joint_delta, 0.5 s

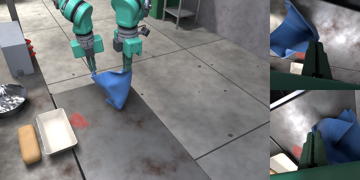R joints -39 28 27 49 140 130 138, 451 173 1046, -6 11 -99, -60 79 12, 2. L joints 11 -3 65 53 115 154 59, 500 331 1112, 0 0 -100, 71 70 0, 3. Torso joints 450. Base. Camera 1133 538 1561, -75 -21 -62, -29 96 3

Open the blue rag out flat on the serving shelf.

R445542459633172834204498 L523539631323516481493497 B500500500
